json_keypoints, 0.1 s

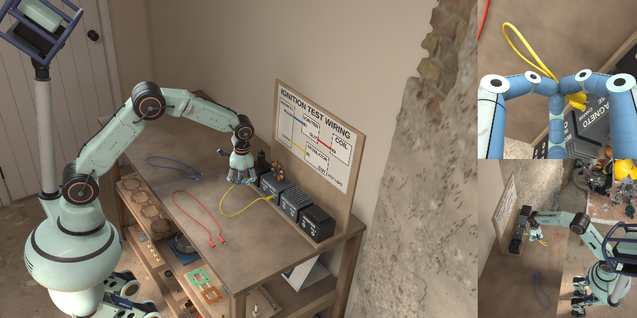R 515 -169 111, 0 0 -100, 100 0 0, 3, tips 0 -8 131, 10 4 132, -9 4 131. Base. Camera -293 -1344 1258, 45 67 -59, 83 -55 1
{"arm": {"points": [515.7, -168.8, 231.0, 503.7, -169.2, 111.1, 527.1, -169.1, 111.0], "thumb": [0.0, -8.5, 130.7], "index": [9.5, 4.4, 131.5], "middle": [-9.3, 4.2, 131.5]}, "base": [0.0, 0.0, 0.000]}

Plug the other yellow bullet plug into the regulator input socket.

{"arm": {"points": [515.6, -169.6, 231.0, 505.3, -169.9, 111.0, 525.3, -169.8, 111.0], "thumb": [0.0, -8.4, 130.7], "index": [5.8, 3.8, 129.6], "middle": [-5.6, 3.7, 129.4]}, "base": [0.0, -3.8, 0.000]}
